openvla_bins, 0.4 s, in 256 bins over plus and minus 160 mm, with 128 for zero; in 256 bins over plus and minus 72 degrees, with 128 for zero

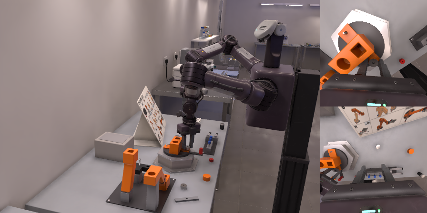R 141 -4 1696, -4 96 29, 27 -27 93, 46. L 139 201 1508, -4 96 29, 89 -10 44, 32. Base. Camera 1525, 4 -96 -29

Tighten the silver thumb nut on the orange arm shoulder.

128 128 128 128 128 128 107 128 128 127 129 109 122 73 128 128 128
